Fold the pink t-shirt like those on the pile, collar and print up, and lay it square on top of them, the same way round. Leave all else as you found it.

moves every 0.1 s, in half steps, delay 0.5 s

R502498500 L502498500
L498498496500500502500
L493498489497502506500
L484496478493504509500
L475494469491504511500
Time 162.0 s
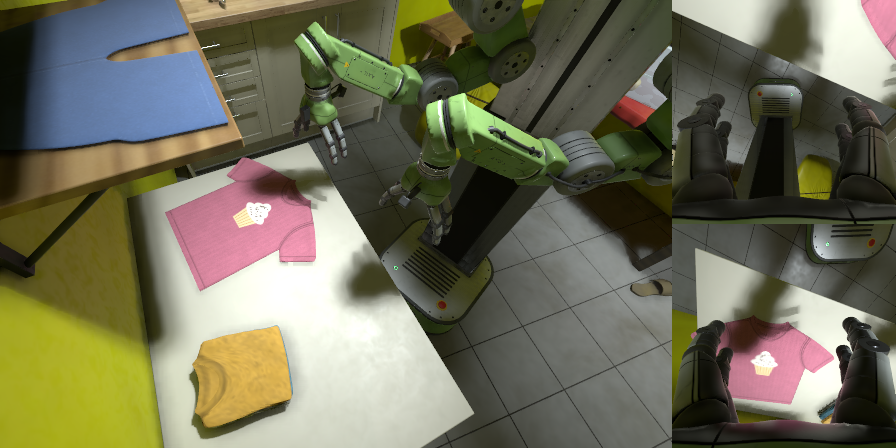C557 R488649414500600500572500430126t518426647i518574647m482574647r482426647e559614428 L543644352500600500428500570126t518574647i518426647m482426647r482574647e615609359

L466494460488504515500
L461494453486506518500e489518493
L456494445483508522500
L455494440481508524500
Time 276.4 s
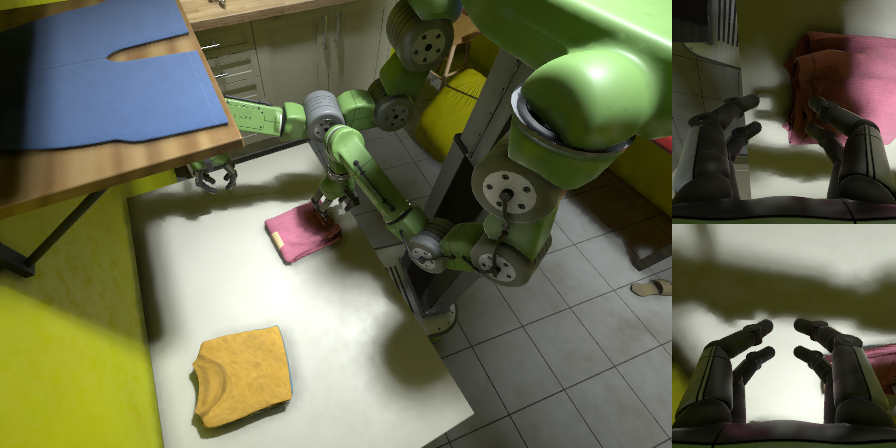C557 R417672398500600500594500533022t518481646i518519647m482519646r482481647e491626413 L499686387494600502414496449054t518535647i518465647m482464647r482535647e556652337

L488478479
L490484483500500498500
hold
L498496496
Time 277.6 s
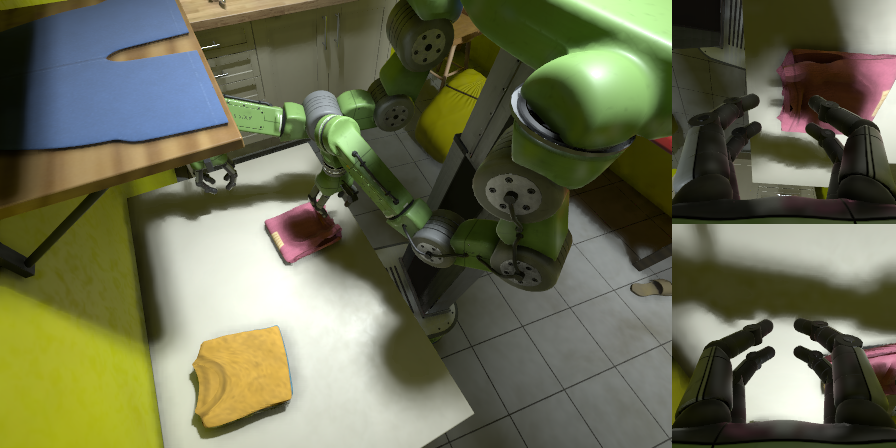C557 R418672397500600500594500534023t518480646i518519647m482520646r482480647e492627413 L497674381498600505414500449053t518534647i518465647m482465647r482535647e555643336

R552510466501492492500 L453506454505500495500t500487496i500519495m500519495r500482495
R554508466503492492500 L455504456504500496500t500497499i500504499m500504499r500496499
R552510468501492490500 L455504456502500496500t500503501i500497501m500497501r500503501
R550510468501492490500 L453506456503500494500
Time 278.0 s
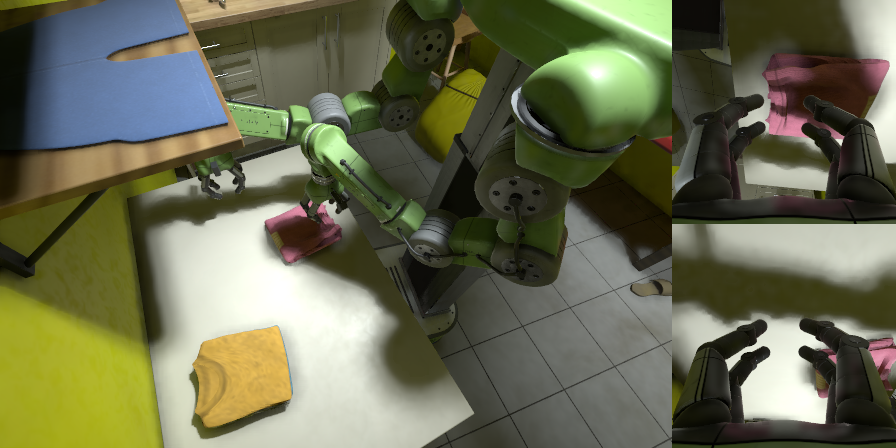C557 R425673393504600500593497538036t518474646i518526647m482526646r482474647e496627411 L490675375502600507414505450040t518527647i518471647m482471647r482529647e552642336

R548510467501490490500 L451506456503500494500
R548510467501490492500 L451506456503500494500r500502501
R550508470501492492500 L455506458502500496500
R548506471501494492500 L460506463502500496500
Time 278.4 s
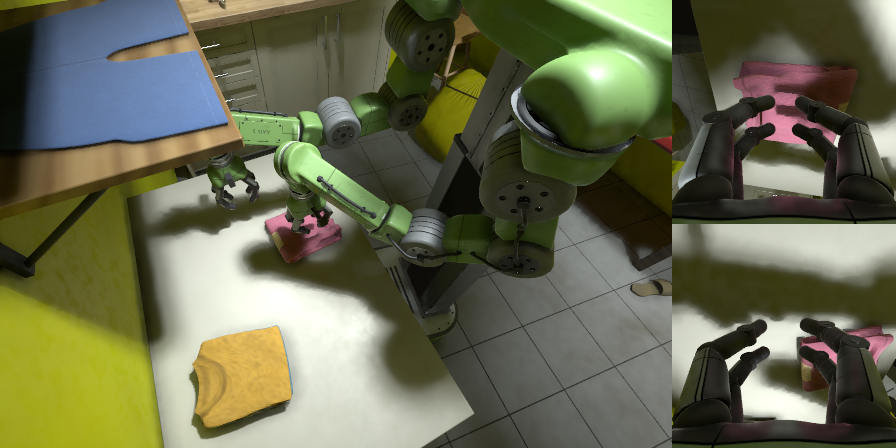C557 R436676386509600502590491543036t518474646i518526647m482526646r482474647e502628410 L480677366506599510414510450027t518522645i518479645m482479645r482521645e545640335

R537504478501496494500 L471504470502500498500
R524504485500496496500 L480500480
R513502493 L491500489500500500500
hold
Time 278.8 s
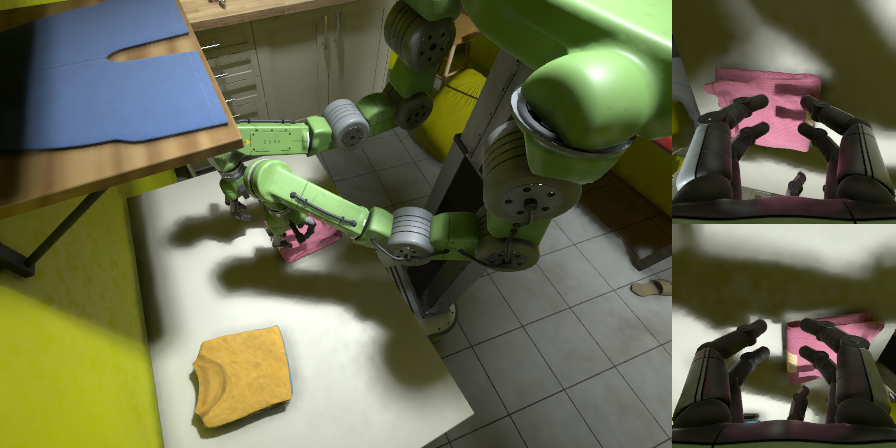C557 R446678379514599503586486548036t518474646i518526647m482526646r482474647e507629408 L470678357511599512414516451035t518525646i518475646m482475646r482526647e536638334

hold
L502498500
hold
hold
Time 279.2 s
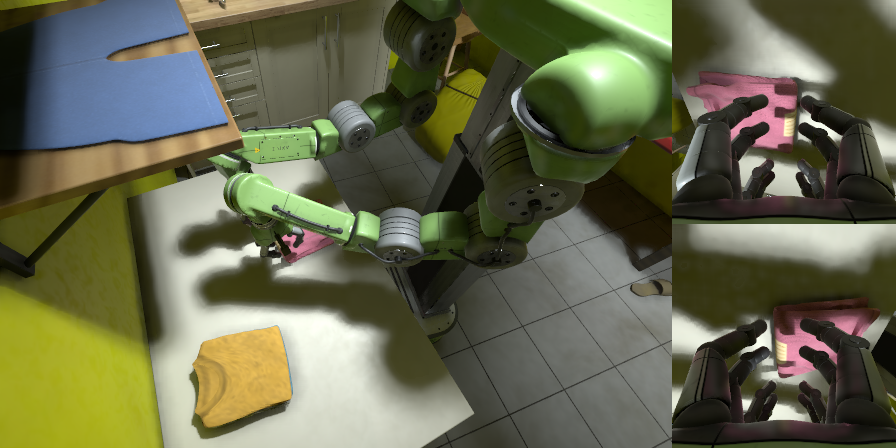C557 R451679376517598505585483551036t518474646i518526647m482526646r482474647e509629407 L465679352513598513415518451035t518525646i518475646m482475646r482526647e531637333

hold
R500500500
Re496476498 Le508460499
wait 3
R502504498 L500506500
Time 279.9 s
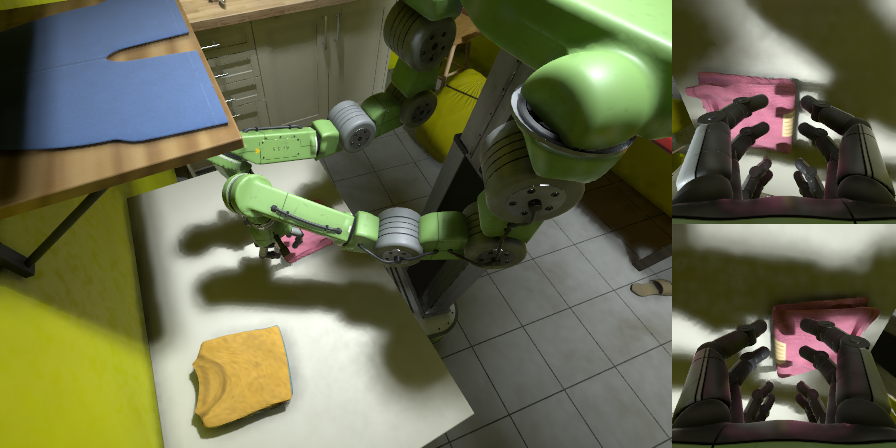C557 R451679376517598504585483551036t518474646i518526647m482526646r482474647e509629407 L465679352513598513415518451035t518525646i518475646m482475646r482526647e531637333

R500510496e502492500 L498514500500500502500
R498520496498500502500e502498500 L498522500
R498526496498500504500 L496526498500500504500
R500532496498500504500 L498530498498500504500
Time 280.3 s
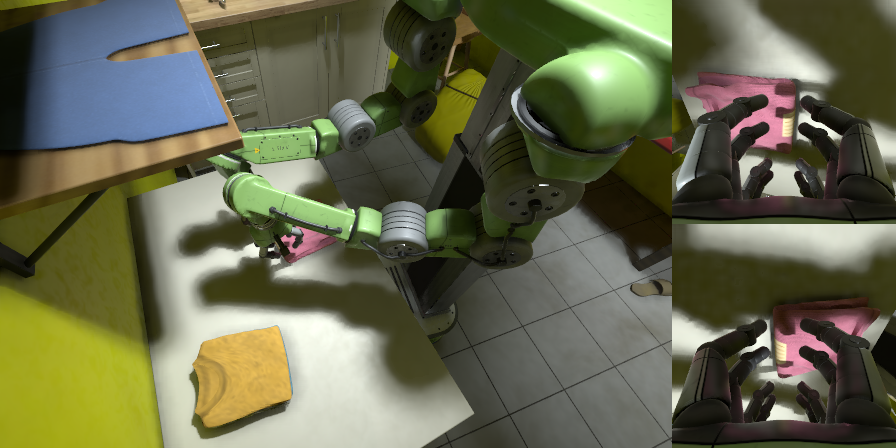C557 R451679376517598504585483551036t518474646i518526647m482526646r482474647e509628407 L465679352513598513415518451035t518525646i518475646m482475646r482526647e532632333

R498526496498500504500 L500528500498500504500
R500528498498500504500 L504532500498500504500
R500528500 L502532500
R502532502 L502530500
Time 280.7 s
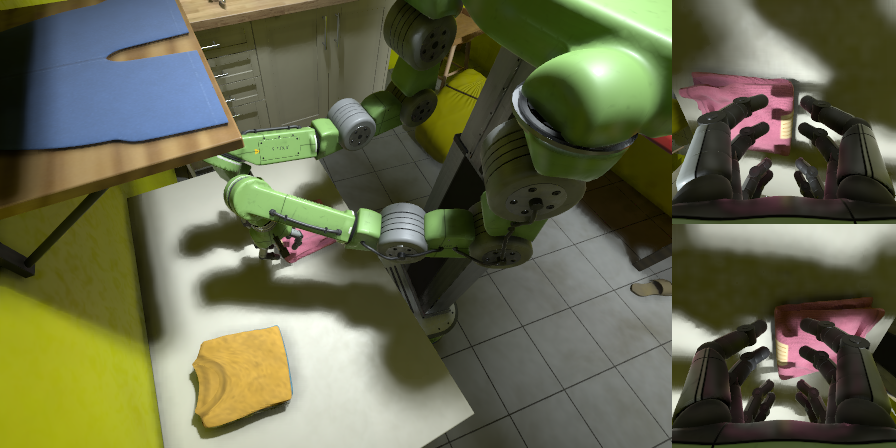C557 R450682375517598504585484551036t518474646i518526647m482526646r482474647e509629407 L465683352512598513415517451035t518525646i518475646m482474646r482526647e533635333

R502530502500500504500 L502530502500498502500
R502524502 L502524500
R502516500 L502516500500500502500
R502510500 L504512498i500499501
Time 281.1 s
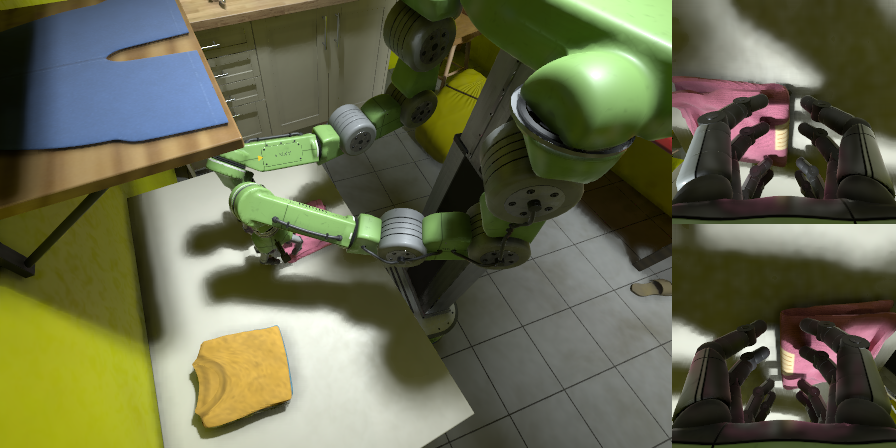C557 R450688374515599502585486551036t518474646i518526647m482526646r482474647e510633407 L464689352510599511414514451035t518525646i518475646m482474646r482526647e534639333

Lt500502501
Rt500500501
Lm500499501
Rt500501501i500497500m500497501r500503500 L504510498500500500500t500499501i500502501m500502501r500497500
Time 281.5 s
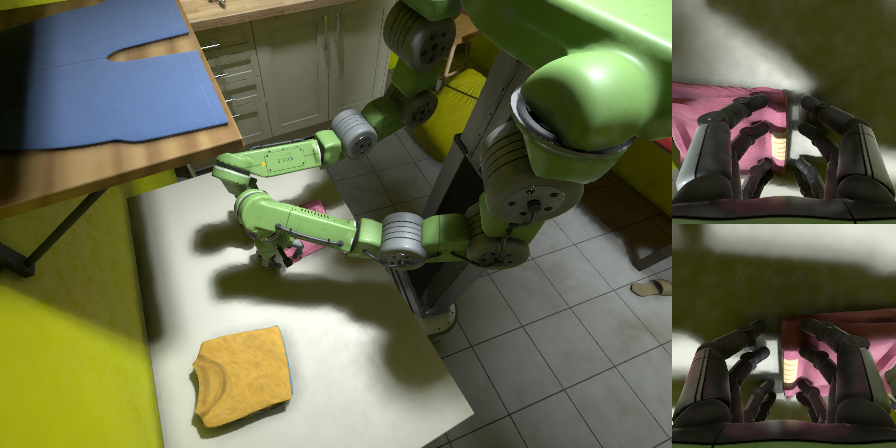C557 R450694375513599502585488551036t518474646i518526647m482527646r482474647e511636408 L464694352509599511414513450034t518525646i518474646m482474646r482526647e534641333

Rt500504500i500495500m500495500r500506500 Lt500497501i500504501m500505501r500495500
Rt500505500i500495500 Lt500496500m500505500r500495500
Rt500505500i500495500m500494500r500506500 Lt500495500i500505500m500506500r500495500
Rt500504500i500495500 Lt500496500i500505500m500505499r500496500
R502506500498502500500i500495500m500495500 Li500505500
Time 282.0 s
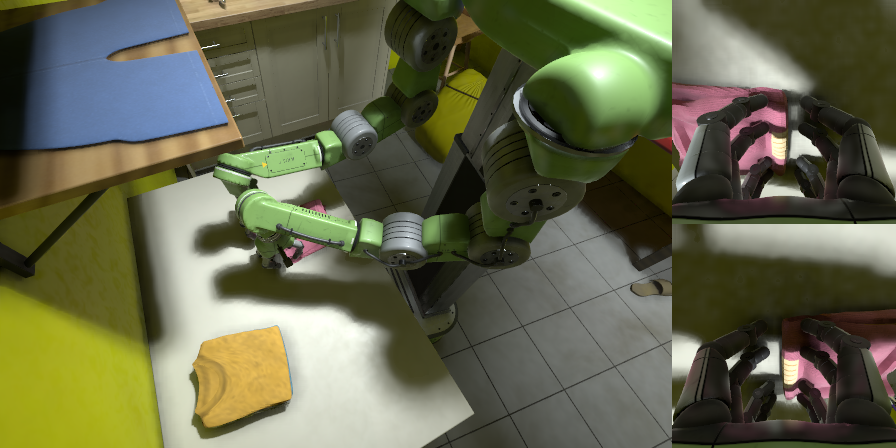C557 R450694374513599502585488551035t518475646i518526647m482527646r482474647e510636408 L464694352508599511414512450034t518524646i518474646m482474647r482526647e534641333

Rt500501500i500499500m500499500 Lt500494498i500510498m500511497r500490497
R500506500500500500500t500505499i500493498m500492498r500508498 Lt500486494i500521492m500522491r500479491
Rt501500500i500498500m500498500r500500499 L500510498t500482492i500527489m500528488r500474488
R502506500t500499500m500497500r500498500 Lt500506503i500497503m500495503r500509503
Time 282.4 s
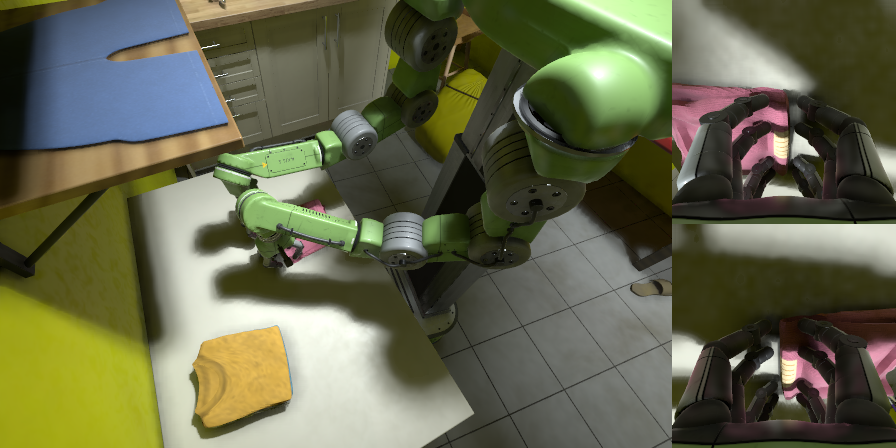C557 R450694374513599502585488551026t518480646i518522647m482524647r482480647e510636408 L464694352508599511414513450027t518520646i518476646m482478647r482520647e534641333

Ri500500501m500498501 Lt500511505i500491506m500491504r500513505
Lt500512504i500490505m500490504r500514504
Ri500500501 Lt500508502i500490504m500491503r500508502
Rm500498501 Li500490504m500492503r500500499
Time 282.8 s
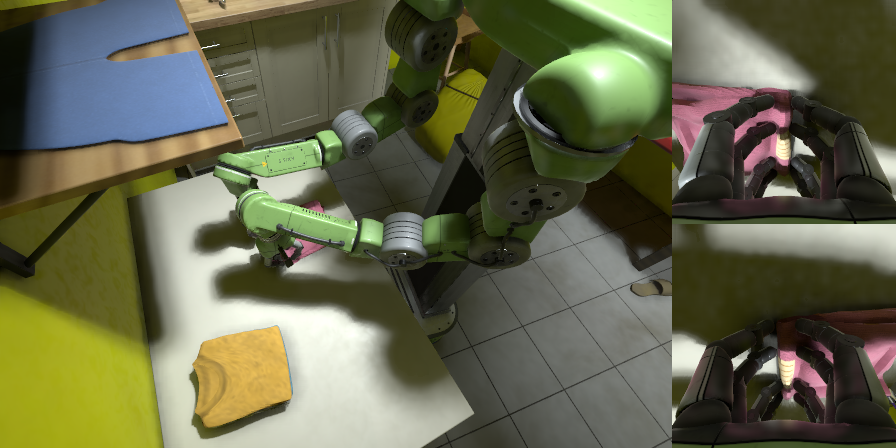C557 R450694374513599502585488551018t518484646i518518646m482520646r482485646e510636408 L464694352508599511414513450007t518510643i518488643m482489643r482509643e534641333

Rt500504500i500496500m500495500r500505500 Lt500496501i500501502m500503501r500493500
Lt500495500i500504501m500505500r500493499
Rt500504500i500496500m500494500 Lt500494499i500504500r500494499
Rt500509497i500486495m500485495r500514495 Lt500496498i500505498m500506498r500495498
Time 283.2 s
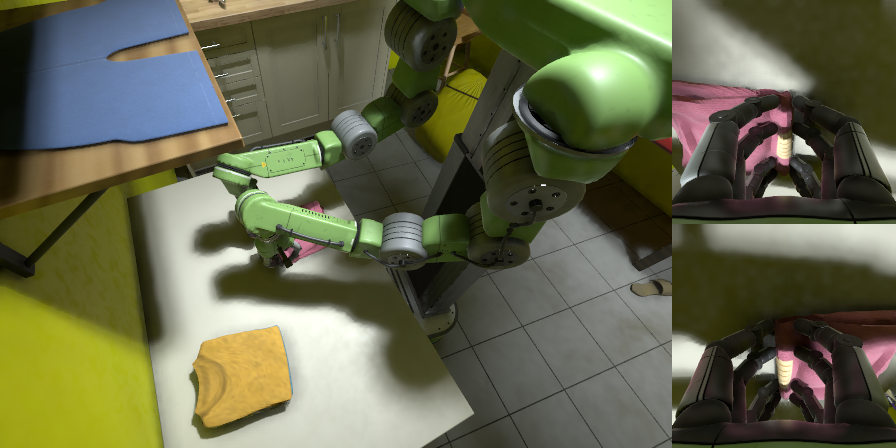C557 R450694374513599502585488551020t518482646i518518646m482519646r482482646e510636408 L464694352508599511414512450016t518518647i518486645m482484646r482521647e534641333

Rt500520490i500470485m500469484r500529484 Lt500491496i500513495m500514494r500488495
Rt500526485i500463477m500461476r500537476 Lt500499500i500498501m500502500r500499500
Rt500519490i500472484m500470483r500527484 Lt500498500i500503500m500505499r500496499
Rt500517491i500475486m500474486r500523487 Lt500490496i500514494m500516493r500486494
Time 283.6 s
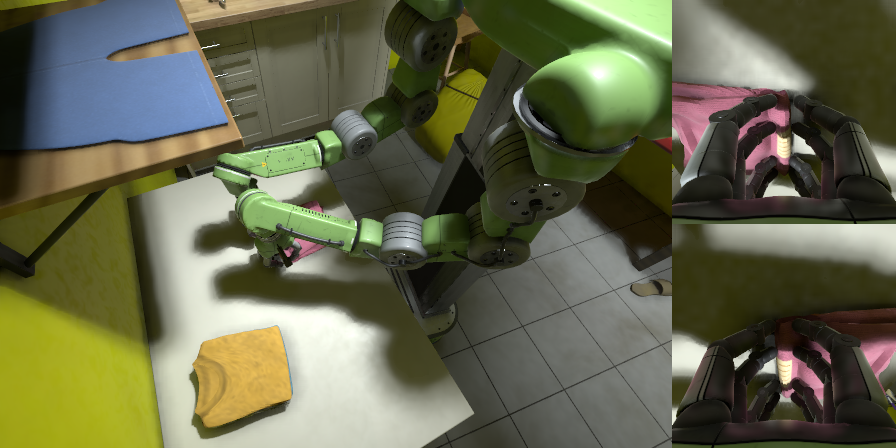C557 R450694374513599502585488551015t518485646i518516646m482517647r482485647e510636408 L464694352508599511414513450014t518515647i518486647m482485647r482516647e534641333

Rt500514493i500478489m500477488r500521489 Lt500482491i500524488m500526486r500475487
Rt500513494i500480490m500479490r500519491 Lt500486493i500520490m500522489r500479490
Rt500512495i500481491m500480491r500518492 Lt500490495i500515493m500518492r500484493
Rt500514493i500479489m500478489r500520490 Lt500489495i500516493m500519492
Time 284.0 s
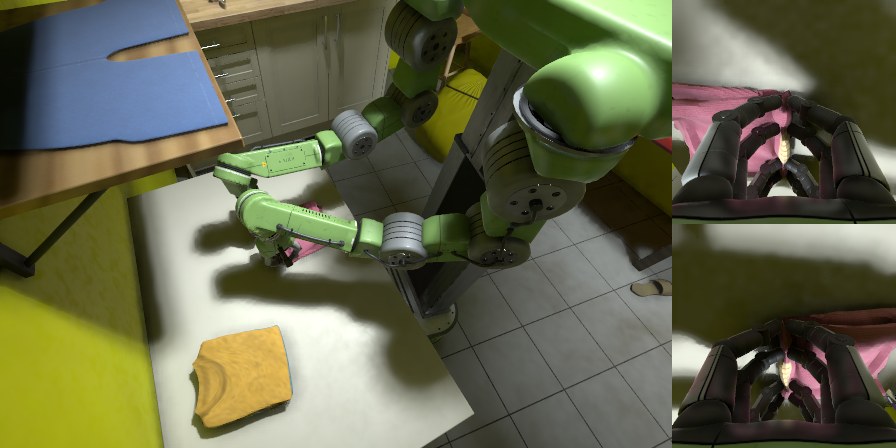C557 R450694374513599502585488551001t518492644i518508644m482510644r482493643e510636408 L464694352508599511414513450007t518512646i518489645m482488646r482512645e534641333

Rt500523486i500467479m500466478r500531479 Lt500480489i500528484m500530482r500472483
Rt500525485i500464476m500463475r500534476 Lt500475484i500534477m500537474r500465476
Rm500463475 Lt500474484i500534477m500537474
Rt500525485i500464476r500534476 Lr500465476
hold
Rr500535476
hold
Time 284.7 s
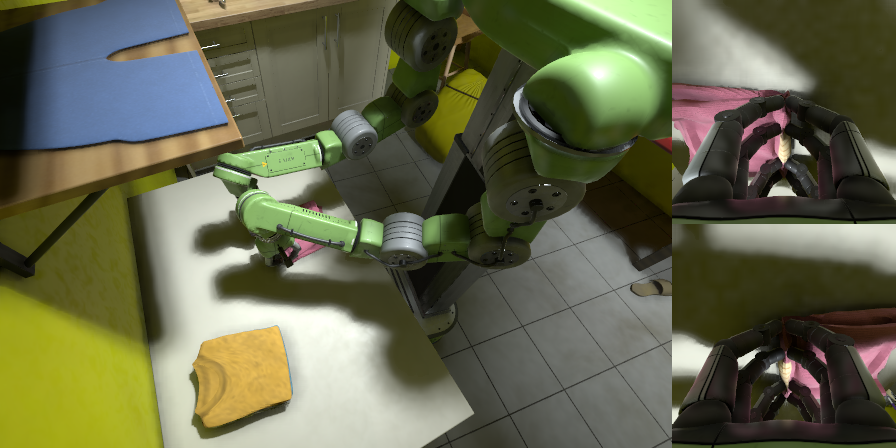C557 R450694374513599501585488551000t518492644i518508644m482509644r482493644e510636408 L464694352508599511414513450000t518508645i518493643m482491644r482508644e534641333

hold
Rm500463475
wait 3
R500500500500500502500 L502502498498500502500
R500494500 L502496496
R502484500497500506500 L502486498495500505500
R504472500495502507500 L504474498495500507500
R506464503495502509500 L506464501495500509500
R506458503495500511500 L506458499493498511500
R504456500492500513500 L504456500492498513500
R504456500492500513500 L504456500492500513500
R504458502492502515500t500525484 L502458500490500513500
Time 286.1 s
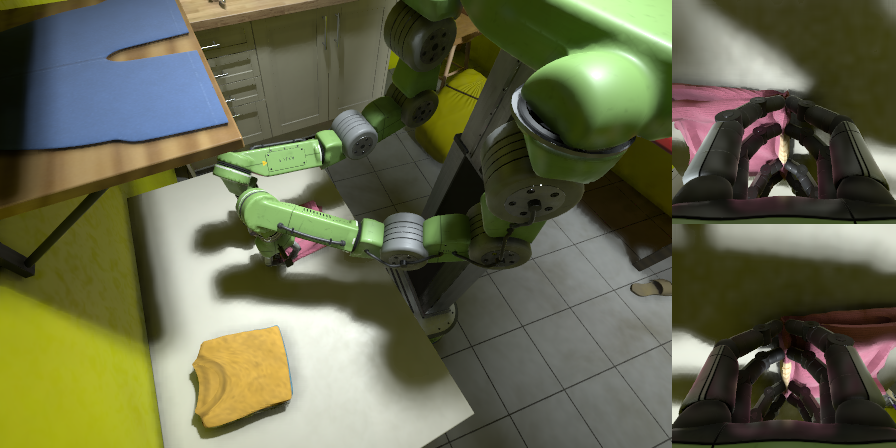C557 R450692374511599500585491551000t518492644i518508644m482509644r482493644e513636409 L464692352505599509414509450000t518508645i518493643m482491644r482508644e536641333

R506460503490502515500 L500460500490498515500
R506462501490502517500 L502462500490498517500
R506460499490500517500r500535475 L506464503490500517500
R504460498490500517500 L508462503490500517500
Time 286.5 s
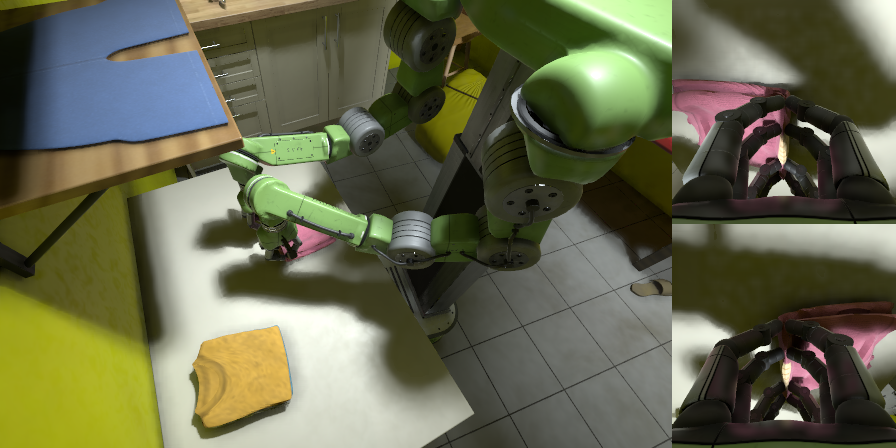C557 R450683374502600495586501551000t518492645i518508644m482509644r482493644e517635411 L464684351497600505414500449000t518508645i518493643m482491644r482508644e540639333

R502464500490500515500 L506464501490498517500
R500478500495502509500 L504476500
R500490500
R500498500 L500500500498500500500
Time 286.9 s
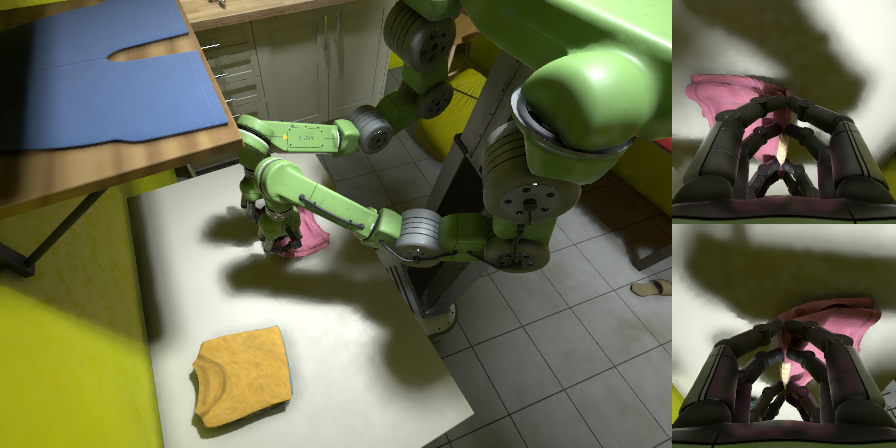C557 R451675374490599488586514549000t518492645i518508644m482509644r482493644e523637415 L464676351486599498415487449000t518508645i518493643m482492644r482508644e544639334

hold
hold
hold
R504496500498500502500 L502496500500500502500
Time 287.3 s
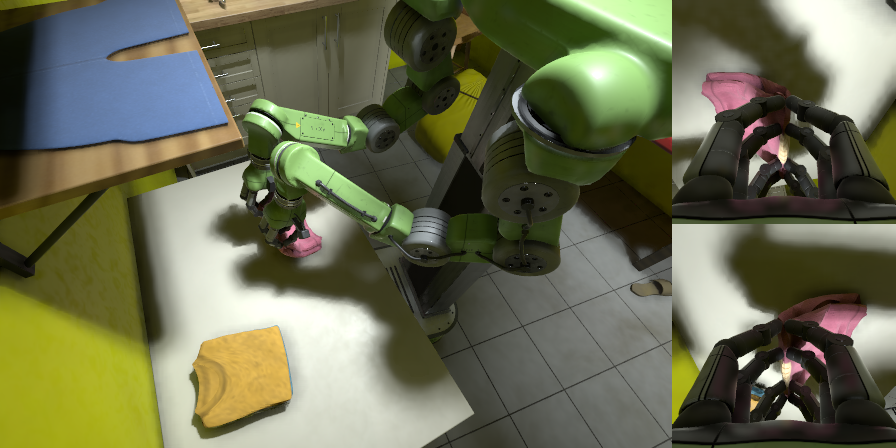C557 R450669374482597484584524548000t518492645i518508644m482509644r482493644e526637416 L465669352477597493417476449000t518509645i518494643m482492644r482508644e547638334

R504482500495500507500 L502482500497500508500
R504468500492500513500 L502468500492500513500
R504456498490500517500 L502458500490500517500
R504454498490502517500 L502454500490498517500
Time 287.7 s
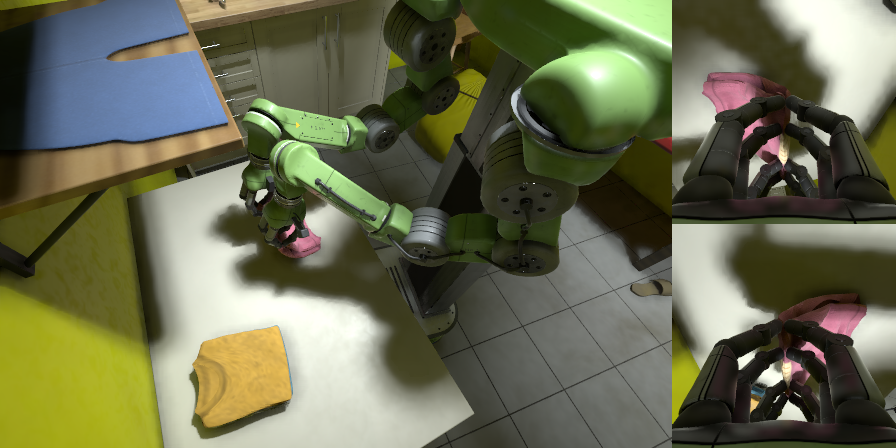C557 R450669374482597484585524548000t518492645i518508644m482509644r482493644e526637416 L464670352477597492417476449000t518509645i518494643m482492644r482508644e547638334

R504456498490502517500 L502452500490498517500
R504458500490500517500 L500454500490498517500
R502456500490500517500 L498452498490500517500r500464475
R500454500490502517500 L498452498490500517500
